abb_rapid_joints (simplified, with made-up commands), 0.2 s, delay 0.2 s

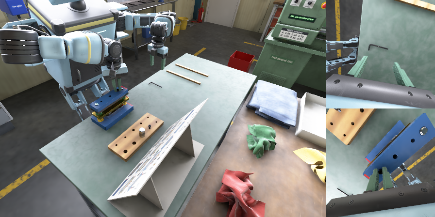R joints 131 23 -108 119 -78 73 121, 371 -60 145, 1 -1 -100, -49 -87 0, 12. L joints 107 60 -81 130 93 -96 -18, 373 251 151, 0 0 -100, 100 5 0, 70. Torso joints 456. Base. Camera 975 -494 660, -44 60 -67, 78 62 4
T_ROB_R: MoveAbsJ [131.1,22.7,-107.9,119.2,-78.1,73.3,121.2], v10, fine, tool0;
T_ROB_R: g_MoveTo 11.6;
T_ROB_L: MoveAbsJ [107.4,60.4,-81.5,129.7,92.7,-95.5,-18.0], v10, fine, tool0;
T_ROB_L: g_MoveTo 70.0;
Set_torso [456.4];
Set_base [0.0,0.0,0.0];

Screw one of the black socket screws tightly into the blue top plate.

T_ROB_R: MoveAbsJ [133.8,21.7,-110.4,118.8,-75.8,71.2,162.7], v60, fine, tool0;
T_ROB_R: g_MoveTo 0.0;
T_ROB_L: MoveAbsJ [107.7,60.5,-81.3,129.7,92.9,-95.7,-17.9], v10, fine, tool0;
Set_torso [455.3];
